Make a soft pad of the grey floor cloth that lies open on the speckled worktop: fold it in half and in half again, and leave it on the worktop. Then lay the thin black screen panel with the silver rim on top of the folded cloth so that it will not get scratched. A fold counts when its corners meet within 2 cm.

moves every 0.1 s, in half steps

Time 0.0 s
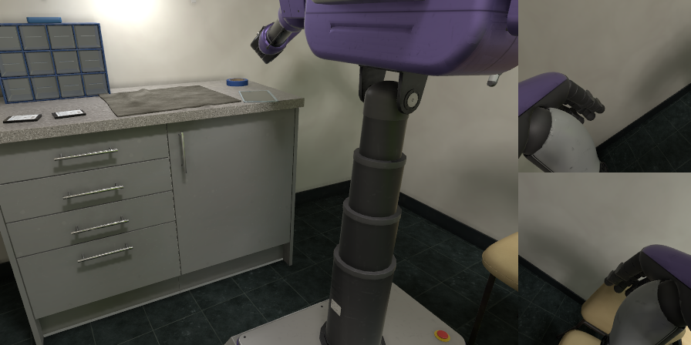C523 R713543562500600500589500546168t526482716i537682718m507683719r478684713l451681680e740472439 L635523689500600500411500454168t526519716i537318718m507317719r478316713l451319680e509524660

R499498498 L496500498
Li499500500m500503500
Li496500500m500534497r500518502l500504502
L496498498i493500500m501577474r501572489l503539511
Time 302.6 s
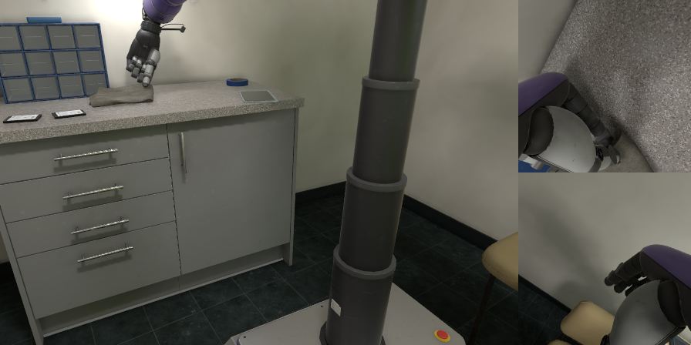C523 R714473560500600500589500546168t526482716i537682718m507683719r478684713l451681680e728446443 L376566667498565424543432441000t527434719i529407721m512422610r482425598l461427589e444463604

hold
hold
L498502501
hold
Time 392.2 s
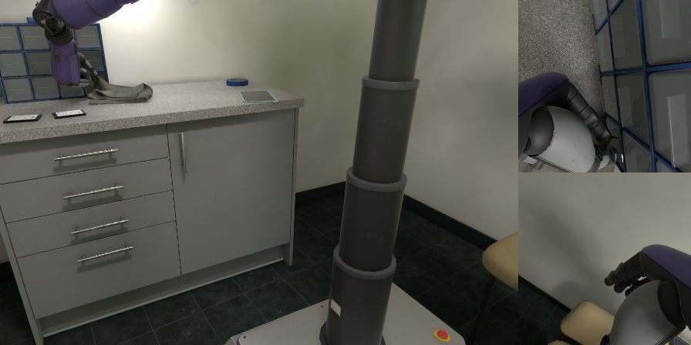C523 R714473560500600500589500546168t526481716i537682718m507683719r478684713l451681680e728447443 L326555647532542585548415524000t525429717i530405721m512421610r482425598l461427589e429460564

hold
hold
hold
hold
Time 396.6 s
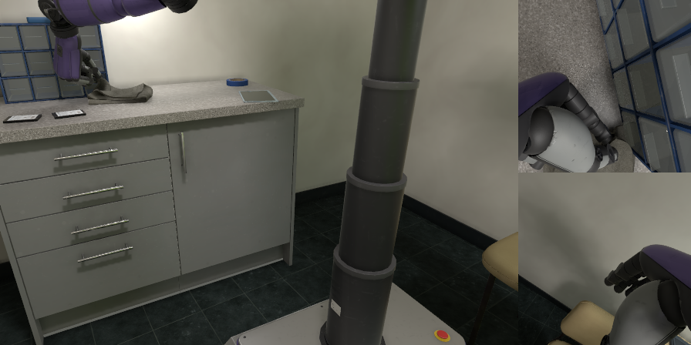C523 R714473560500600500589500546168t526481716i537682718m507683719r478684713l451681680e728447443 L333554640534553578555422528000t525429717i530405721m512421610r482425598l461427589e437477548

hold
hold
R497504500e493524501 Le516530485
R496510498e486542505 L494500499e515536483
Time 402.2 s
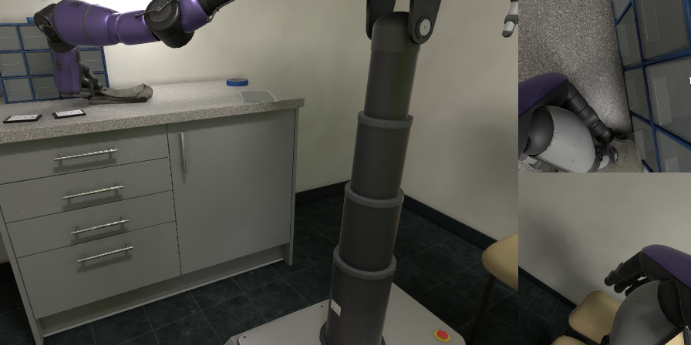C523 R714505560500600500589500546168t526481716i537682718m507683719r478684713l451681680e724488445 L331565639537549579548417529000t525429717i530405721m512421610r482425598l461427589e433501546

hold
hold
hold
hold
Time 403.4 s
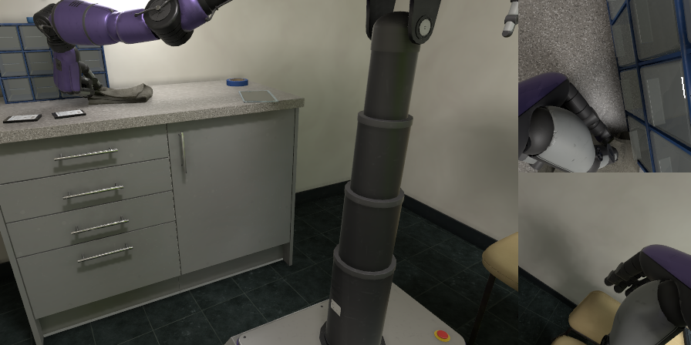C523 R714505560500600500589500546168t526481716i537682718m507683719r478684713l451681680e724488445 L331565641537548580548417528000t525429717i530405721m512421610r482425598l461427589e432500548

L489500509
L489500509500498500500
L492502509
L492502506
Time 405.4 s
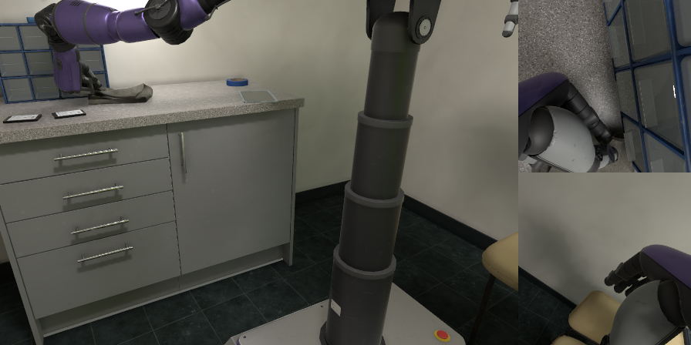C523 R714505560500600500589500546168t526481716i537682718m507683719r478684713l451681680e724488445 L329564643536548580548417529000t525429717i530405721m512421610r482425598l461427589e431499549

hold
hold
hold
hold
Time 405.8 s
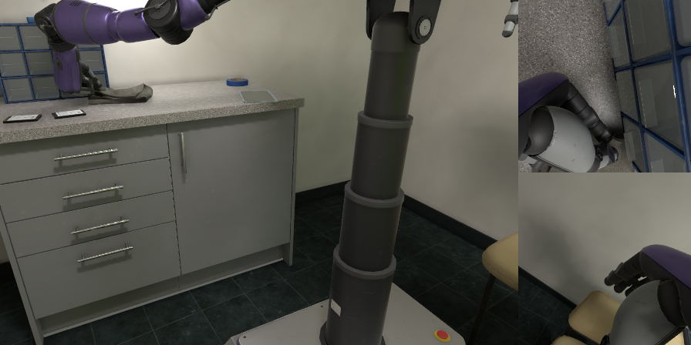C523 R714505560500600500589500546168t526481716i537682718m507683719r478684713l451681680e724488445 L330564643536548580548417529000t525429717i530405721m512421610r482425598l461427589e431499550

hold
hold
hold
hold
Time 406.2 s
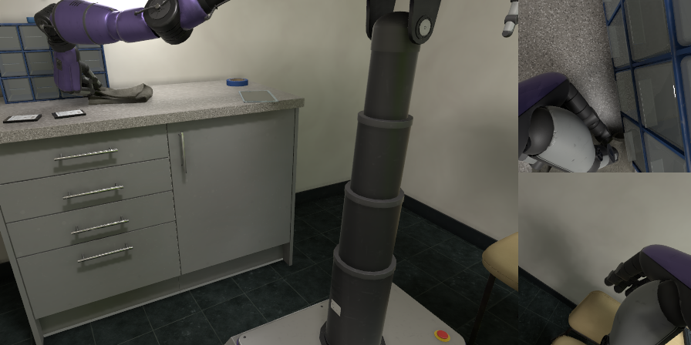C523 R714505560500600500589500546168t526481716i537682718m507683719r478684713l451681680e724488445 L330564643536548580548417529000t525429717i530405721m512421610r482425598l461427589e431499550

hold
hold
hold
hold
hold
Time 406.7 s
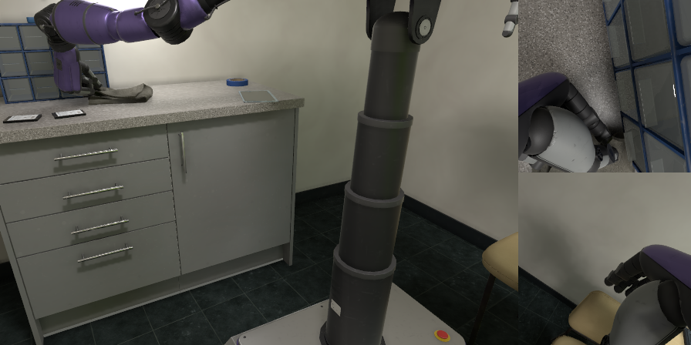C523 R714505560500600500589500546168t526481716i537682718m507683719r478684713l451681680e724488445 L330564643536548580548417529000t525429717i530405721m512421610r482425598l461427589e431499550

hold
hold
hold
hold
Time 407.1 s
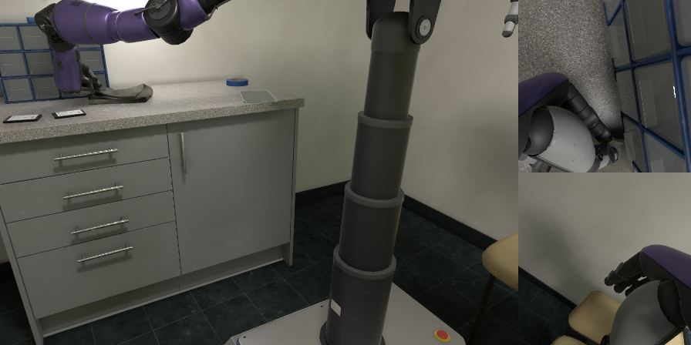C523 R714505560500600500589500546168t526481716i537682718m507683719r478684713l451681680e724488445 L330564643536548580548417529000t525429717i530405721m512421610r482425598l461427589e431499549

hold
hold
hold
hold
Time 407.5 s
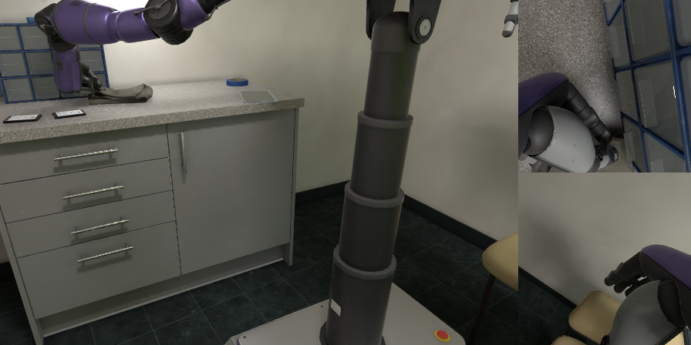C523 R714505560500600500589500546168t526481716i537682718m507683719r478684713l451681680e724488445 L329564643536548580548417529000t525429717i530405721m512421610r482425598l461427589e431499550

hold
hold
hold
hold
hold
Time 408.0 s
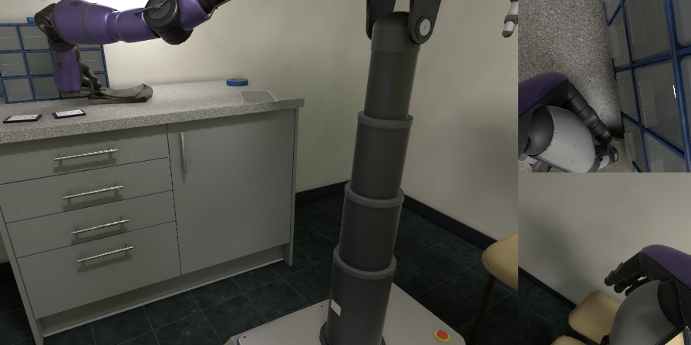C523 R714505560500600500589500546168t526481716i537682718m507683719r478684713l451681680e724488445 L330564643536548580548417529000t525429717i530405721m512421610r482425598l461427589e431499550

hold
hold
hold
hold
hold
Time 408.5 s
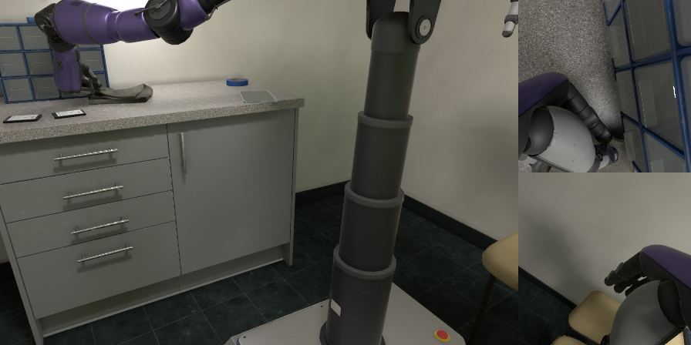C523 R714505560500600500589500546168t526481716i537682718m507683719r478684713l451681680e724488445 L329564643536548580548417529000t525429717i530405721m512421610r482425598l461427589e431499550

hold
hold
L497498502498502504500t505468487i506540483m500500501
L498496507496502508500t504478492i504529489m500501506r500501503l502502503
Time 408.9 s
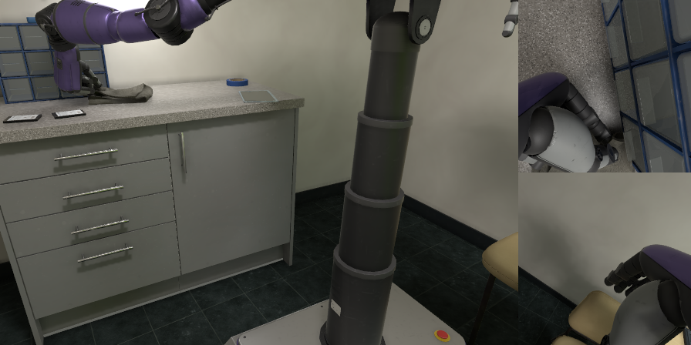C523 R714505560500600500589500546168t526481716i537682718m507683719r478684713l451681680e724488445 L330564643536549579549418529000t525429717i529405721m512421610r482425598l461427589e432500549

L499496506495500509500t502498498i499502498m499501510r500502506l501502506
L500496503495500509500t501503501i499499499m499504515r500504515l502504513
L500496500496500508500t501511501i498492498m500502514r500503513l501503511
R496498498 L501494502498502507500t501506501i499497498m500502507
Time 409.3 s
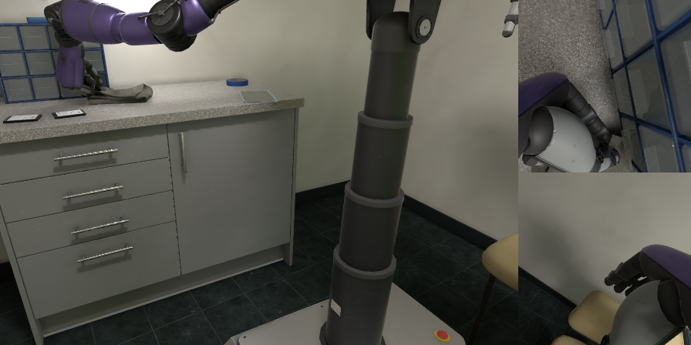C523 R714505560500600500589500546168t526481716i537682718m507683719r478684713l451681680e724488445 L330563644531556577555424533000t526433718i528402720m511425626r482429612l463431601e434504546

L500496503495502506500t501511500i499490498m500499504r500500504l500500503
L500496503495502506500t500503500i499496500
L501496502496502508500t500505500i499493501l501500501
L501496502498500507500t500504500i499494501
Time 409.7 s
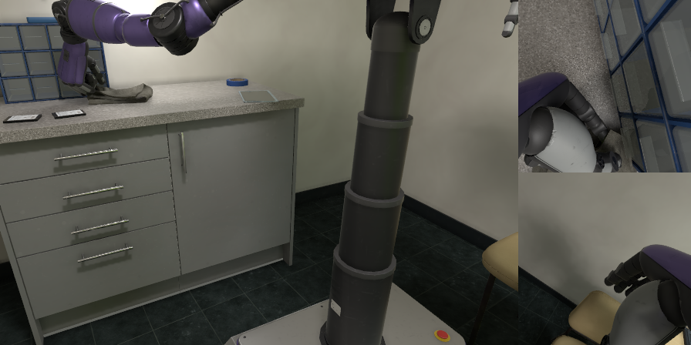C523 R714505560500600500589500546168t526481716i537682718m507683719r478684713l451681680e724488445 L331563644527562574561430537007t526442718i527394719m511424630r482429616l463432604e436507543

L502496503498500507500t500505500
L500498503496502508500
L495498496494502512500
L488496491491502515500
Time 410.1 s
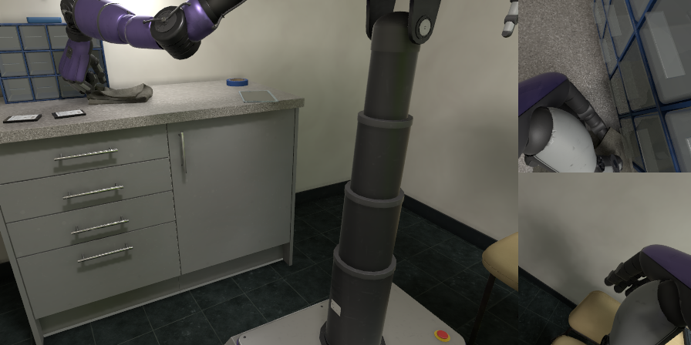C523 R714505560500600500589500546168t526481716i537682718m507683719r478684713l451681680e724488445 L330562644521568570567438540013t526446718i527391719m511424630r482429616l463432604e438509540

L487494487489504516500
L487492487489506516500
L493486485487510515500
L496478485483516513500e499496483
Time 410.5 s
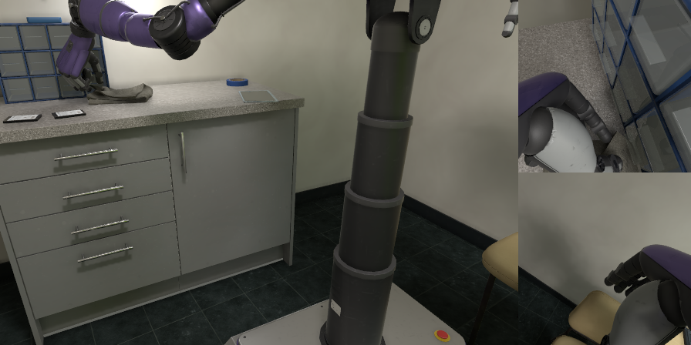C523 R714505560500600500589500546168t526481716i537682718m507683719r478684713l451681680e724488445 L329560640516577561577452541013t526446718i527391719m511424630r482429616l463432604e438509536

L499472483480520513500e499498493
L501470482480520513500e503502498
L505474484481520512500e502500493
L508478484482522509500e502502493
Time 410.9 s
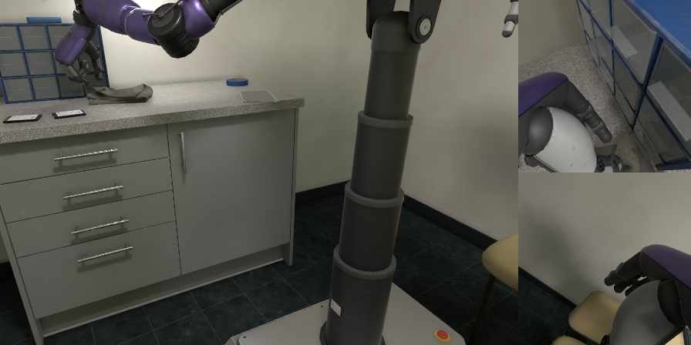C523 R714505560500600500589500546168t526481716i537682718m507683719r478684713l451681680e724488445 L330554635515588546588467535013t526446718i527391719m511424630r482429616l463432604e437507535

L514480482482524509500e508514497
L517480482483526508500i500499500m499500500e512518499
L519480482483528508500e513518500
L521480481482528506500e514518502
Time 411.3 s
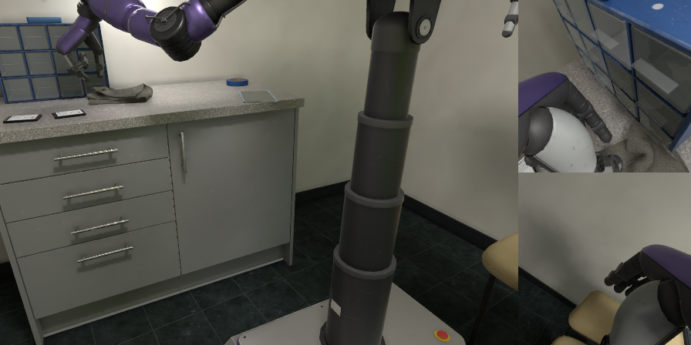C523 R714505560500600500589500546168t526481716i537682718m507683719r478684713l451681680e724488445 L334550630515594530596479520013t526446718i527392719m510424631r482429616l463432604e439510534

L521480481481526508500i500499501e514520502
L524482482483526508500i501498501m499500500e516522501
L533484484483528508500i501499500e522528496
L543488484486530508500e522524480
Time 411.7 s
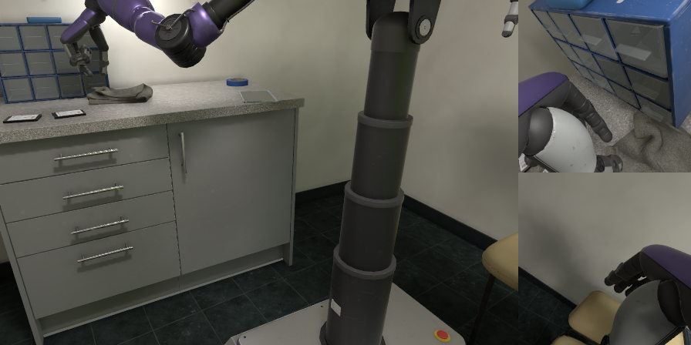C523 R714505560500600500589500546168t526481716i537682718m507683719r478684713l451681680e724488445 L341546626510598514599489502013t526446718i529391719m510423631r482429616l463432604e442514533

L555494486486530508500m499500499
L562498485489530509500i500499500
L564498488491530507500i501499500m498501499
L564500488492530506500
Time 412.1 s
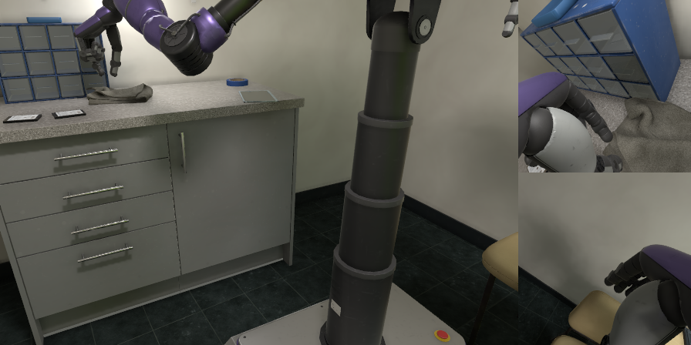C523 R714505560500600500589500546168t526481716i537682718m507683719r478684713l451681680e724488445 L354545622501600503598500481013t526446718i530392719m508423630r482429616l463432604e448519522

L553500490494524502500i501498501m498501500
L538502491496518498500i501498501
L519502495498510494500i501498501m498500500
L504502499501504494500i501499500
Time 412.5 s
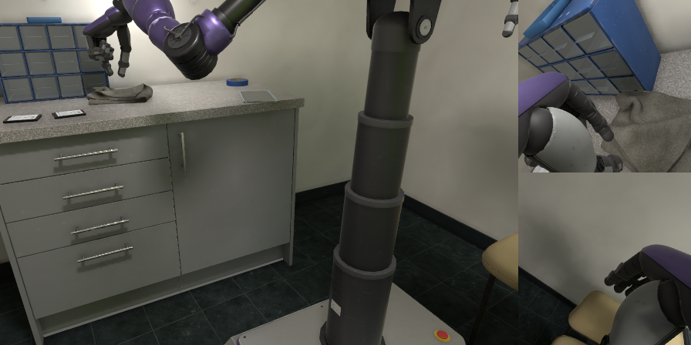C523 R714505560500600500589500546168t526481716i537682718m507683719r478684713l451681680e724488445 L362545620498600500595502470013t526446718i532391720m507423631r482429616l463432604e452520514

Li501499500m498500499
Li501499500
Li501498500m498501499
L497500500499500498500i501498500
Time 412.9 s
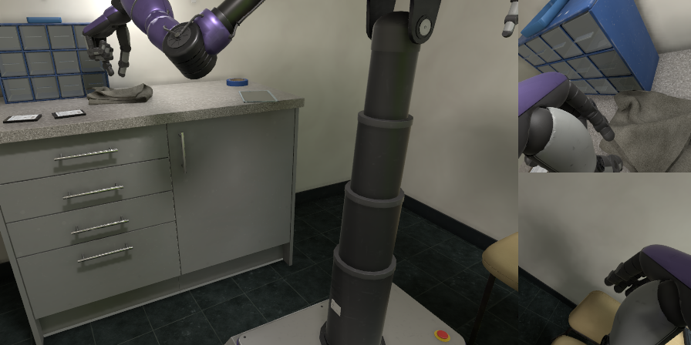C523 R714505560500600500589500546168t526481716i537682718m507683719r478684713l451681680e724488445 L362545620500600500595501470013t526446718i534392720m505423630r482429616l463432604e452520514

L487502500500506500500t500507500i500491500m498501500e502506509
L472506499501518502500i500491500m498500500e509518515
L459510499501528502500t500506500i500493500m498500500e507514509
L450512498502532503500i500497500m498500500e499496496
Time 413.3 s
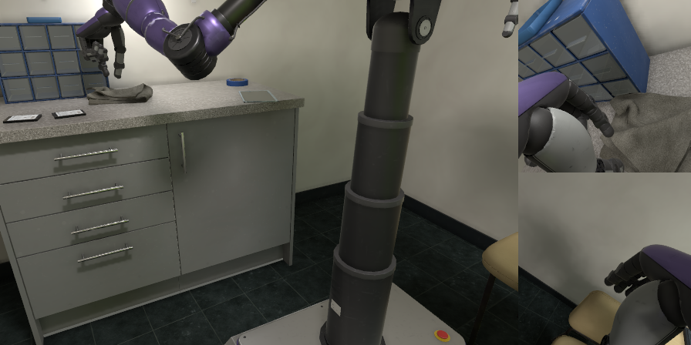C523 R714505560500600500589500546168t526481716i537682718m507683719r478684713l451681680e724488445 L356546621500600500589500454024t526453718i536383720m504424630r482429616l463432604e452521516

L446510496504534505500
L446510496506534505500e498494491
L448510495508532507500e505510509
L448512498508530507500e504510515
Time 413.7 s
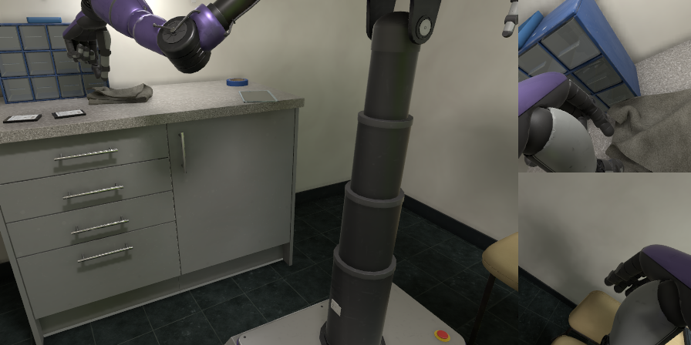C523 R714505560500600500589500546168t526481716i537682718m507683719r478684713l451681680e724488445 L345548621499600502573502431024t526454718i536382720m503424630r482429616l463432604e448516517

R497498500 L450512498506528508500e498500507
L456510496505524506500e494494499
L471506495505514506500
L485500497
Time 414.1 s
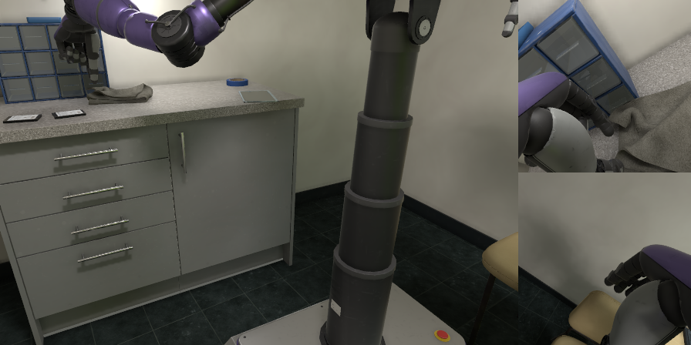C523 R714505560500600500589500546168t526481716i537682718m507683719r478684713l451681680e724488445 L337550621498600505560505420024t526454718i536382720m503424630r482429616l463432604e444512519

L496500498501498504500
hold
hold
hold
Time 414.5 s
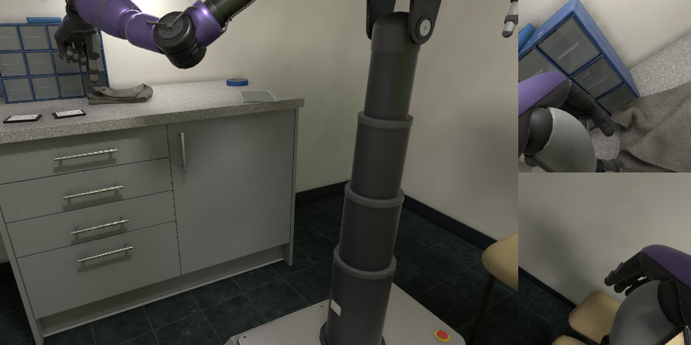C523 R714505560500600500589500546168t526481716i537682718m507683719r478684713l451681680e724488445 L337550621496600505561506421024t526454718i536382720m503424630r482429616l463432604e445513519

L493502501502488496500t500507500i498494500
L492502503504476492500t500515500i501486500
L494502505503470490500t500515500i501485500
L492502503503468490500
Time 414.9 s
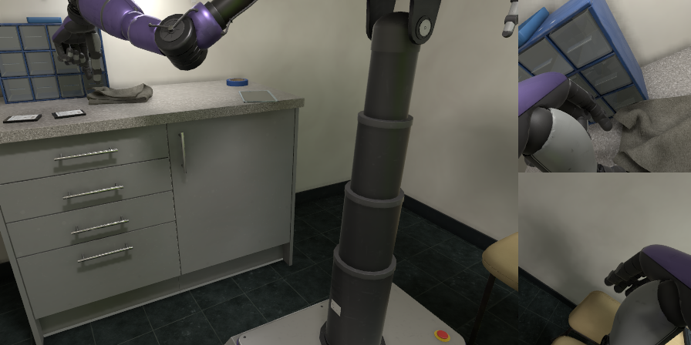C523 R714505560500600500589500546168t526481716i537682718m507683719r478684713l451681680e724488445 L337550622501600508575504434046t526468718i538367720m502424630r482429616l463432604e445515521

L492502503501468492500
L492504503501468492500
L494502505501468492500i498500500e508516527
L494502505501468489500i497500500
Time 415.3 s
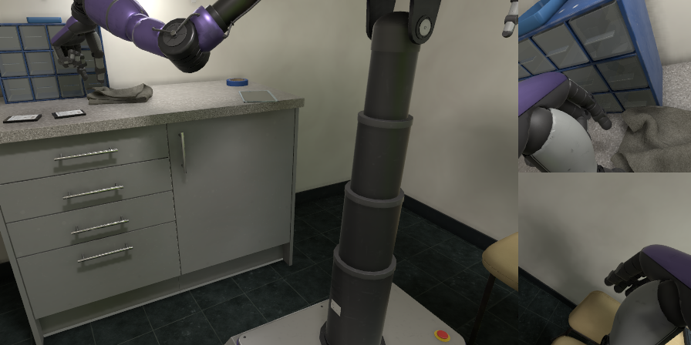C523 R714505560500600500589500546168t526481716i537682718m507683719r478684713l451681680e724488445 L336550623507599512590499455049t526470718i537366720m502424630r482429616l463432604e446517525

L491502505500468490500i497500500
L491504502500468490500
L492502503500470490500
L492502503500470490500
